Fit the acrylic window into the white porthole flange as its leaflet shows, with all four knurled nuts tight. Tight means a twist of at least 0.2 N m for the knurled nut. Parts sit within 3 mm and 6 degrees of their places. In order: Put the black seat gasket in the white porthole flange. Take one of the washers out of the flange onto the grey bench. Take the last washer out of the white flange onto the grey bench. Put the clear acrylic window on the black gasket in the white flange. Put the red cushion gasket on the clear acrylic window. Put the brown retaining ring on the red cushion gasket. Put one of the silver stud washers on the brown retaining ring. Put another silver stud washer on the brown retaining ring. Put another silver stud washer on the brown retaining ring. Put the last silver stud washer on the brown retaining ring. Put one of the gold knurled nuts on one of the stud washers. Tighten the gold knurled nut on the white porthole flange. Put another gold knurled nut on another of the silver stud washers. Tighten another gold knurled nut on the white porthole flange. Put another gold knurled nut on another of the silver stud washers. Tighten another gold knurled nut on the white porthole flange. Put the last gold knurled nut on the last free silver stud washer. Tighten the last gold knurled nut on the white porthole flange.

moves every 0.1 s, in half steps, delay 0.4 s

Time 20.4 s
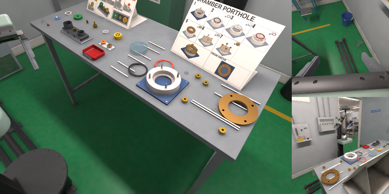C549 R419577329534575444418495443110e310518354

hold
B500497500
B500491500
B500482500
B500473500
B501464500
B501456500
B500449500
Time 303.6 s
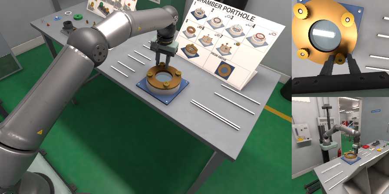C549 R519641419500600500403500525034e462569349

R500500500500394500500
R502500498500396500500
R498500500500394498500
R500500500500394498500
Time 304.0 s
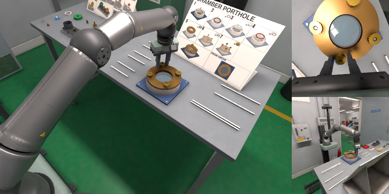C549 R519641419500600500415500447034e464569347

R500500500500394500500
R500500500500394500500
R500500500500402500500
R500500500500440500500
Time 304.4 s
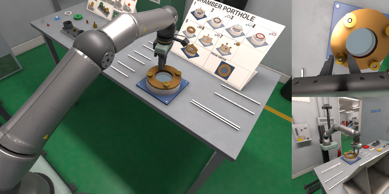C549 R519641419500600500479500402034e467569345

R502500500500480500500
hold
hold
R498502500500514500478
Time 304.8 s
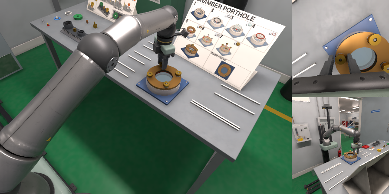C549 R519641418500600500544500410034e469570344

R498502500500532500500
R500500502500564500500
R500500500500592500500
R500500500500602500500
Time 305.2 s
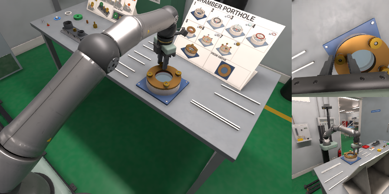C549 R519641418500600500541500409033e469570344

R500500500500606500500
R500500500500606500500
R500500500500606500500
R500500500500606500500
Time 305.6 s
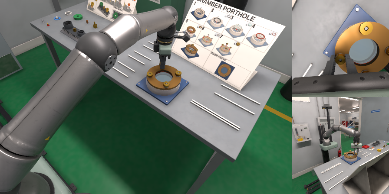C549 R519641419500600500481500402024e467570345

R500500500500606500500
R500500500500606500500
R500500500500604500500
R500500500500604500500
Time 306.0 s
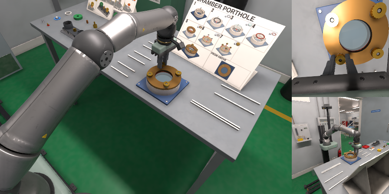C549 R519641419500600500416500446024e465569347

R500500500500606500500e482502513
R500500500500606500500
R500500500500606500500
R500500500500606500500
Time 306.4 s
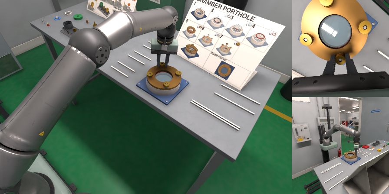C549 R519641419500600500403500523024e462570349

R500500500500606500500
R500500500500606500500
R500500500500606500500
R500500500500606500500
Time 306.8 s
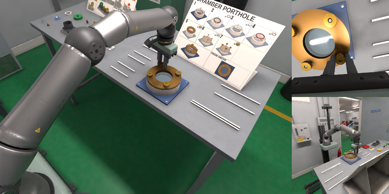C549 R519641419500600500450500587024e459570352

R500500500500606500500
R500500500500606500500
R500500500500604500500
R500500500500604500500
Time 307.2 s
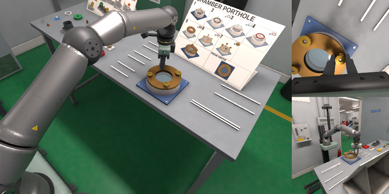C549 R519641419500600500538500592024e457571354

R500500500500606500500
R500500500500606500500
R500500500500598500500
R500500500500560500500
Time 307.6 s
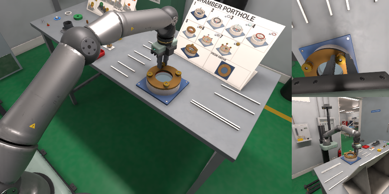C549 R519641419500600500589500546024e455572355

R500500500500520500500
hold
hold
R500500500500486500514
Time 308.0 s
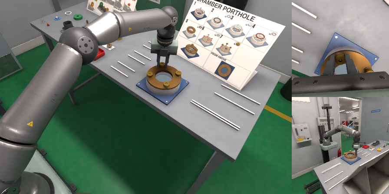C549 R519641419500600500598500482024e454573357

R500500500500468500510
R500500500500438500500e500500500
R500500500500410500500
R500500500500396500500
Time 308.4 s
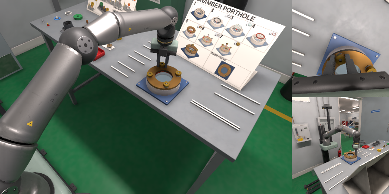C549 R519641419500600500599500484038e454573357

R502500500500394500500
R500500502500394500500
R500500500500394500500
R500500500500394500500
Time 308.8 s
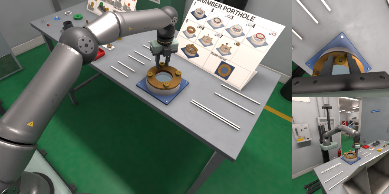C549 R519641418500600500590500544034e455573356

R500500500500396500500
R500500500500396500500
R498500500500394500500
R500500500500394500500
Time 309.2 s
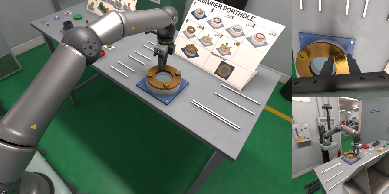C549 R519641419500600500529500596034e457571354

R500500500500396500500
R500498500500396500500
R500500500500394500500
R500500500500394500500
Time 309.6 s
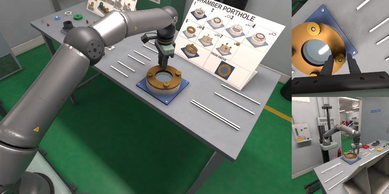C549 R519641419500600500451500587034e460570351

R500500500500394500500
R500500500500394500500
R500500500500394498500
R500500500500394498500
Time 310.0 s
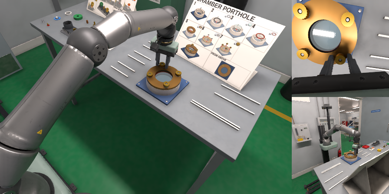C549 R519641419500600500401500516034e462570349

R500500500500396500500
R500500500500396500500
R500500500500394500500e505500495
R500500500500394500500
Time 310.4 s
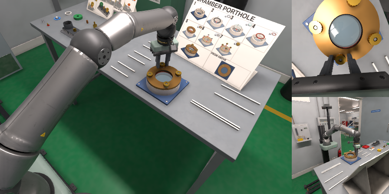C549 R519641419501600500415501447034e465569347

R500500500500394500500
R500500500500396500500
R500500500500402500500
R500500500500438500500
